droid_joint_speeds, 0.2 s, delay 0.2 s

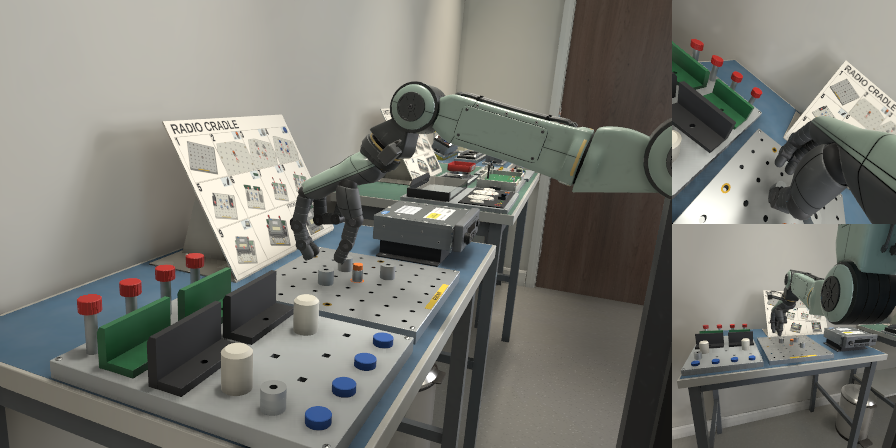R joints 55 -5 108 5 -64 -8, 376 -363 905, 2 -2 -100, 67 -74 3, 30, tips 19 31 149, 31 80 150, 8 81 150, -13 48 77. Torso joints 789. Base. Camera 737 384 1157, -44 -87 -24, -90 44 5

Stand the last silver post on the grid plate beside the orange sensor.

[-0.59, -0.07, 0.17, -0.04, -0.11, 0.06, 0.74, 0.000, 0.000, 0.000, 0.000, 0.000, 0.000, 0.000, 0.000, 0.000, -0.001, 0.000, 0.005, 0.000, 0.000, 0.000, 0.00]
